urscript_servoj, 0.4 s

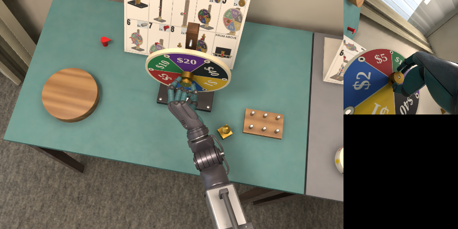R joints -8 73 91 -16 35 -51, 813 116 231, 96 -29 1, 25 85 47, 36, tips 15 21 122, 24 72 123, 6 73 123, -9 31 78, -18 32 70. Torso joints 703. Base. Camera 422 194 1131, 32 -3 -95, -11 -99 0
servoj([-0.1320, 1.2817, 0.091, -0.2818, 0.6032, -0.8916])
rq_move(156)
set_thumb([0.015, 0.021, 0.122])
set_index([0.024, 0.072, 0.123])
set_middle([0.006, 0.073, 0.123])
set_ring([-0.009, 0.031, 0.078])
set_little([-0.018, 0.032, 0.070])
set_torso([0.703])
set_base([0.000, 0.000, 0.0000])

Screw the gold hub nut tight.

servoj([-0.1168, 1.3231, 0.080, -0.5117, 0.4642, -0.8606])
rq_move(175)
set_index([0.024, 0.067, 0.123])
set_middle([0.006, 0.063, 0.123])
set_ring([-0.009, 0.031, 0.077])
set_little([-0.018, 0.033, 0.071])
set_base([0.000, 0.000, 0.0003])
